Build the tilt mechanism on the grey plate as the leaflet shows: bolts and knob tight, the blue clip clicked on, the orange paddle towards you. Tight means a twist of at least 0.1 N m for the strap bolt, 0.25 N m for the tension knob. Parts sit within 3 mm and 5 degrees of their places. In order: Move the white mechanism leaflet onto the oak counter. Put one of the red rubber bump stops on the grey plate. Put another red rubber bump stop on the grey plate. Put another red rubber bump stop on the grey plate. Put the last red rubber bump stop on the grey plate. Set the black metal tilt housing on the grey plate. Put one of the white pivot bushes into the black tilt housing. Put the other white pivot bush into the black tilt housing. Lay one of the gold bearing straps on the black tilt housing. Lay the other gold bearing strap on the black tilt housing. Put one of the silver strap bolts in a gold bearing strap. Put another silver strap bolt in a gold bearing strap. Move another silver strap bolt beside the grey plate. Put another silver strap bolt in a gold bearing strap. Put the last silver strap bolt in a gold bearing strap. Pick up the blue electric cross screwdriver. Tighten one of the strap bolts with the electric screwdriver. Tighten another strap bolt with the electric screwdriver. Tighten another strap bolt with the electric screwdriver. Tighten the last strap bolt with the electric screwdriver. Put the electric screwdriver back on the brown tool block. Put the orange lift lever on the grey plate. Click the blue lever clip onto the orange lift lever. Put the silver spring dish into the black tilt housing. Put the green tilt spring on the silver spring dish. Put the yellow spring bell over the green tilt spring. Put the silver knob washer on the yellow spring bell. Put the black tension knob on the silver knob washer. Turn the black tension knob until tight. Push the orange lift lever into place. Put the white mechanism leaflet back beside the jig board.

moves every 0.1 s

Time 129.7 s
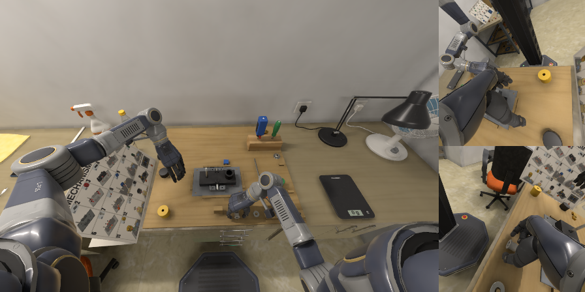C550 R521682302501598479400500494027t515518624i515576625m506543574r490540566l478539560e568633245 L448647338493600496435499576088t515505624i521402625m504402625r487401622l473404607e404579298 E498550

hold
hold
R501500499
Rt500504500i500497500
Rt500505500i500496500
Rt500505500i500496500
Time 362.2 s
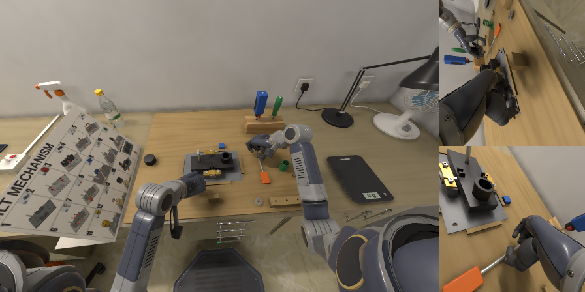C550 R542643358498600499433500574011t518529606i517566608m506544574r490540566l479539560e573626274 L475642317471588538410488459000t518465606i519446607m506457568r490459561l479460555e447633227 E496550

L499498501486488497500
L499499501486488497500
L499499501486488497500
L499499501486488497500
L498499501486488496500
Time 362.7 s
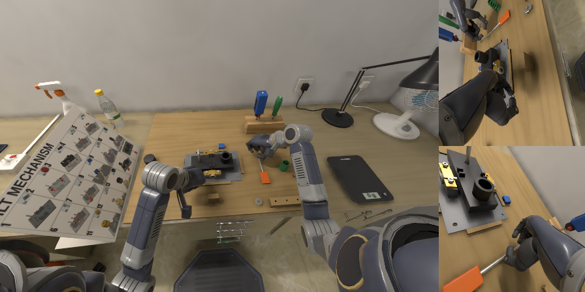C550 R542643358498600499433500574011t518529606i517566608m506544574r490540566l479539560e573626273 L474642316470595507420479443000t518465606i519446607m506457568r490459561l479460555e446634245 E496550

L498499501486488495500
L498499501487488494500
L498499501488488494500
L497499501488488494500
L497499501488489494500
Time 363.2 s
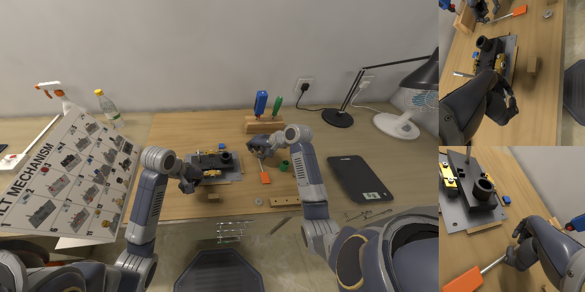C550 R542643357498600499433500574011t518529606i517566608m506544574r490540566l479539560e573626273 L474642316482596478432472432000t518465606i519445607m506457568r490459561l479460555e446632255 E496550

L498500501490492495500
L498500500493494497500
hold
hold
hold
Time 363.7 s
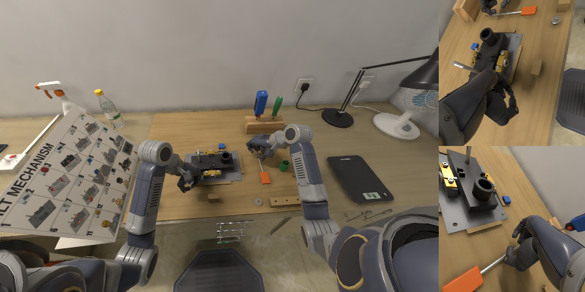C550 R542643357498600499433500574011t518529606i517566608m506544574r490540566l479539560e573626273 L473642316490593466437467430000t518465606i519445607m506457568r490459561l479460555e446632258 E496550

L505492500500498499500
L510483502500496499500
L513477503501496500500
L516474503500496500500e490490525
L516473505500495500500e478485533
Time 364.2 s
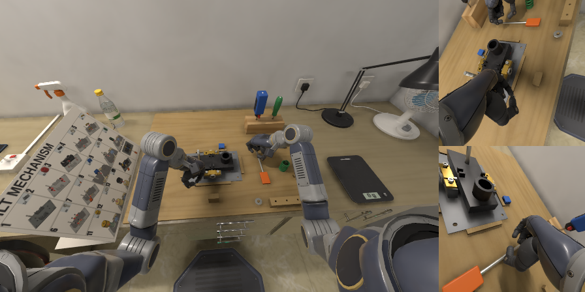C550 R542643357498600499433500574011t518529606i517566608m506544574r490540566l479539560e573626273 L479633317492594466441468426000t518465606i519445607m506457568r490459561l479460555e444629266 E496550

L512474512500493500500e479481537
L510475521500493500500e486478538
L507478531500493499500e492476536
L503482538500493499500e498477532
L502484540500493500500e502477529
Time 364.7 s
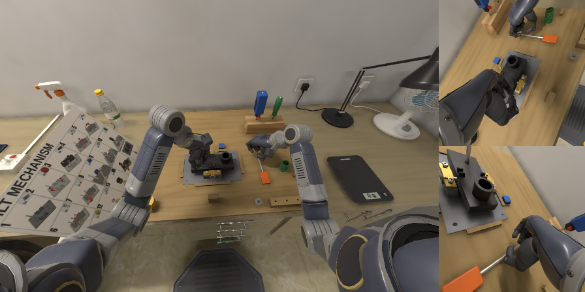C550 R542643357498600499433500574011t518529606i517566608m506544574r490540566l479539560e573626273 L484621331497593465451468419000t518465606i519445607m506457568r490459561l479460555e438617285 E496550

L502484540500492500500
L501483539501492500500t499497499i500503499
L501484539501493499500m500499499r500500499l500500499
L501486538501493499500
L501493533501492500500t500496499i501504498m500499498r499499498l500499498
